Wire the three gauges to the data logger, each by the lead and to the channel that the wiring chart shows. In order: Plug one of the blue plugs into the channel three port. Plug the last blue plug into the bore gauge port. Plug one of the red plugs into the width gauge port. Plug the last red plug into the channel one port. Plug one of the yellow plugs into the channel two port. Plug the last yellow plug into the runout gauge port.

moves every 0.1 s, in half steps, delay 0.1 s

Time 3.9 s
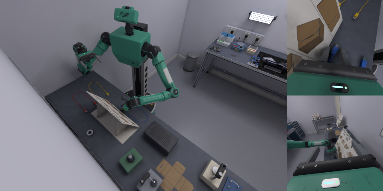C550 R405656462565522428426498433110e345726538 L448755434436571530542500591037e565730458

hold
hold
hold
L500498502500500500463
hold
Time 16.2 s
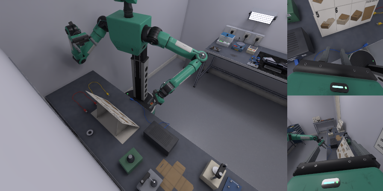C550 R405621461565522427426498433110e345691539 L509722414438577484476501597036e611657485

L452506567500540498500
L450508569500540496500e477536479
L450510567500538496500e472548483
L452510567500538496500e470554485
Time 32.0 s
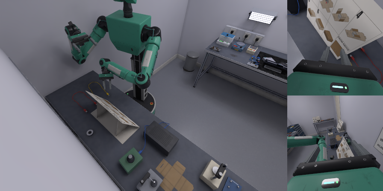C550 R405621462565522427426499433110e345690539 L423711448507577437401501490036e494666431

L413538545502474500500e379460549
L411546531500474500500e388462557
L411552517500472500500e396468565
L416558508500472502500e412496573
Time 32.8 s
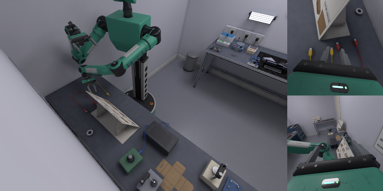C550 R405621462565522427426499433110e345690539 L386733455532576444413501452036e451660457

L498540486
L504520492502500500500
hold
L502498502
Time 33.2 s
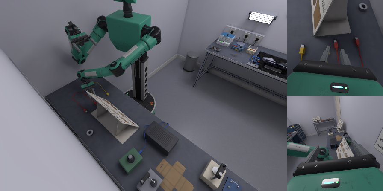C550 R405621462565522427426499433110e345690539 L384742452534576445415501448036e449665463

L502498502
L504504494
L509516482498500502500
L513528474
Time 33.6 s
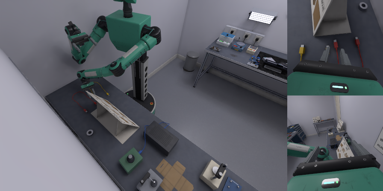C550 R405621462565521427426498433110e345690539 L384742451534577445414501448036e449665463

L513538472500498502500
L513538474
L511534482
L510530488
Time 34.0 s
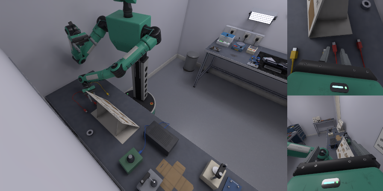C550 R405621462565522427426499433110e345690539 L386750446534577445415500447036e451669463

L508522492
L506514494
L504506498
L504500500
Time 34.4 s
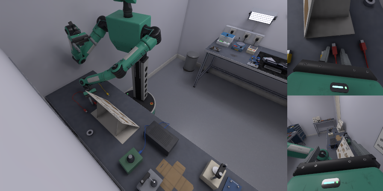C550 R405621462565521427426499433110e345690539 L388756443534577445415500448036e451671464

hold
hold
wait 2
L506498500
L506500498
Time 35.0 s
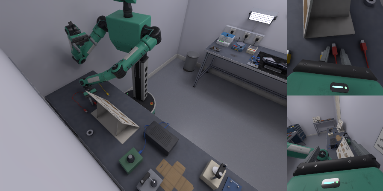C550 R405621462565521427426499433110e345690539 L388756443534577445415500448036e451671464

hold
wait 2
L502496502500500500464
hold
hold
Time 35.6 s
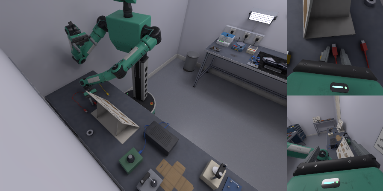C550 R405621462565521427426499433110e345690539 L388756443534577445415500448036e452672464

L504498500
hold
hold
L504470502
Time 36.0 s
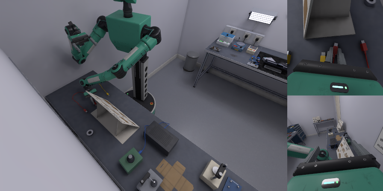C550 R405621462565521427426499433110e345690539 L388756443534577445415500448015e452671464

L502440506500502500500
L501420520500508502500
L505412532500514500500
L515412542498524500500
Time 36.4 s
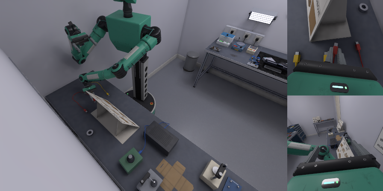C550 R405621462565521427426499433110e345690539 L388743446531577444413499451015e453666458

L529422547498530500500
L543430545498534498500
L549436541500536498500
L553442540500536500500
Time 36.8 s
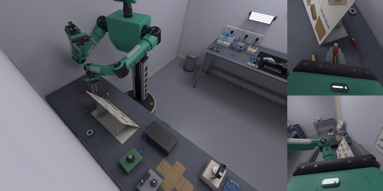C550 R405621462565521427426499433110e345690539 L394727456517576438404499473015e459656448

L553442538500534500500e523442465
L551444537498528498500e511428474
L543448533498522498500e507436482
L533454529500514498500e500444492
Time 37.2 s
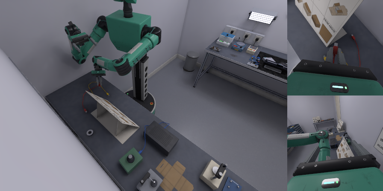C550 R405621462565521427426499433110e345690539 L404715464502576435400499496015e464643440

L525462523e494444498
L516478512e494466502
L506492504500500500500e500492500
L502498502e498498502
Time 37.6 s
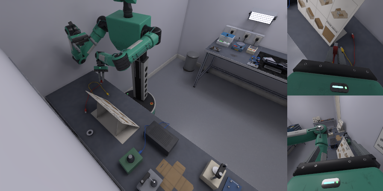C550 R405620462565521427426499433110e345691539 L408708468500576435400500500015e463633439

hold
hold
B500501500
B501508500
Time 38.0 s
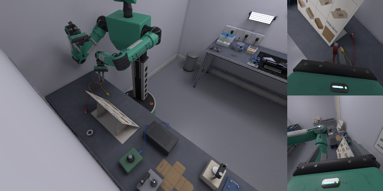C550 R405621462565521427426499433110e345690539 L408708468500576435400500500015e463632439

B502522500
B503537500
L514498492 B504547500
B504554501
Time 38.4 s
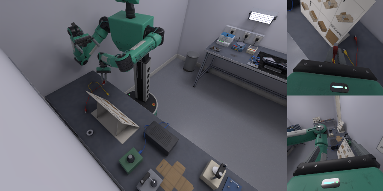C550 R414621456565521427426499433110e353690533 L417708462500576435400500500015e471632434

B504556501
B504551500
B503541500
B502529500
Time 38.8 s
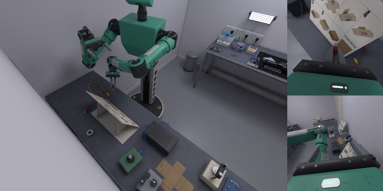C550 R435621442565522428426498433110e372690521 L438708449499577436400499500015e491632421

B501514500
hold
hold
hold
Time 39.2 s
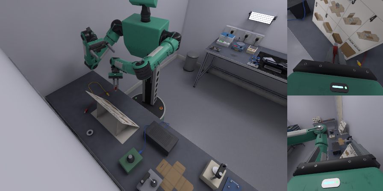C550 R439621440565522428426498433110e379690517 L442708446500576435400499500015e497632418

hold
hold
hold
hold
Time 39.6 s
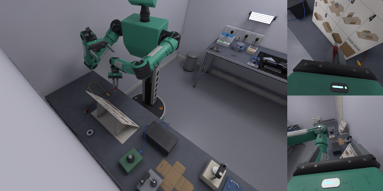C550 R439621440566522428426498433110e379690517 L442708446500576435400499500015e497632418

hold
hold
hold
R490524498500500500460
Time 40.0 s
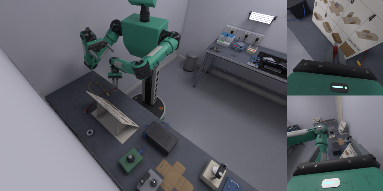C550 R438621440566521428426499433110e379690517 L441708447500576435400500500015e497632418

R474552497502502502460
R458572503504504502460
R450582509504508504460
R444588512506512506472e510538586
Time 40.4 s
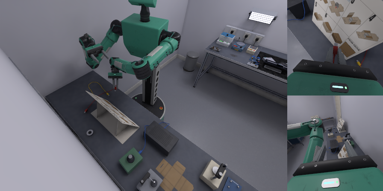C550 R431633440564523426425499434054e379696527 L442708447500576435400500500015e497632418

R442586516510514508500e510530584
R439588518512516508500
R439588518514518508500
R437590520514520508500
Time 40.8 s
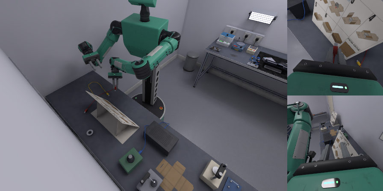C550 R417653443554532422418499443036e381703547 L442708447500576435400500500015e497632418

R437588520514520508500
R437588518516520508500
R440590514516522508500e514508554
R440590508516522508500e519510545
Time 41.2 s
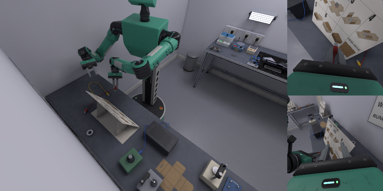C550 R402673447539543419410499456036e382705564 L442708447500576435400500500015e497632418

R442592504516522506500e517508535
R440592498518524505500e515508524
R442594492518524505500e516510510
R448592485516522504500e518514495
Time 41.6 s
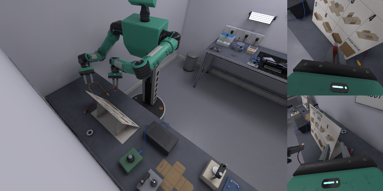C550 R389693447523555420404500472036e386707573 L442708447500576435400500500015e497632417

R453594477514522504500
R457592469514522504500
R459592465514522502500
R463588461512520500500
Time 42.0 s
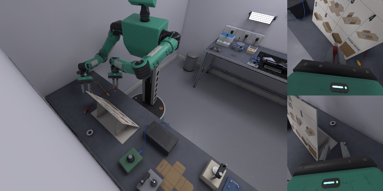C550 R378715441509564424401500488036e390710571 L442708447500576435400500500015e497632417

R469586459512520500500
R477580459510516502500
R485568464506510502500
R493556470e519512463
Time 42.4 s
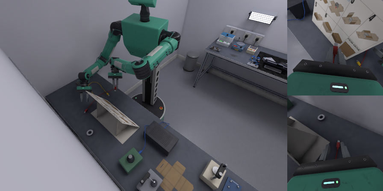C550 R371734432500570429400500500036e394714561 L442708447500576435400500500015e497632417

R499542478500504500500
R500520488500502500500
hold
hold
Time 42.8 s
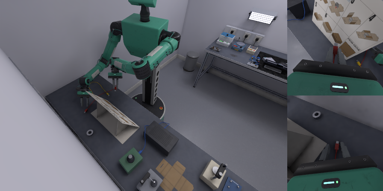C550 R370742428499571429400500502036e398716556 L442708447500576435400500500015e497632418

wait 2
R504498500
R506496500
R506494500
hold
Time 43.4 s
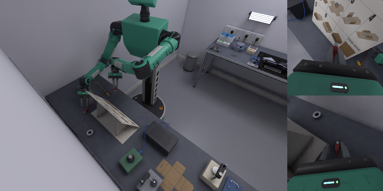C550 R370741428499571429400500502036e398716556 L442708447500576435400500500015e497632418

hold
hold
R500520504500506500500
R496542506500512500500
R498548498
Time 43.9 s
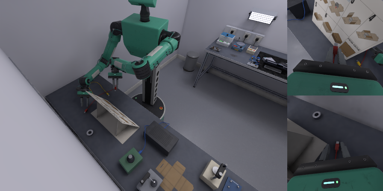C550 R370743428497571429400500504036e399716556 L442708447500576435400500500015e497632418

R498542488
R500532484
R502524488
R502512494500502502500
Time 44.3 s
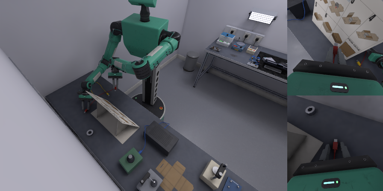C550 R369753426495571429400500507036e401718554 L442708447500576435400500500015e497632418

hold
hold
hold
R502498502500500500464
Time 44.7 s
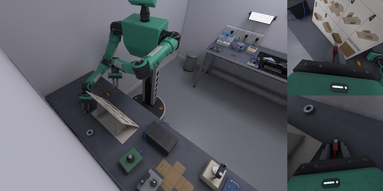C550 R369755425494571429400500508036e402718553 L442708447500576435400500500015e497632418

hold
hold
hold
hold
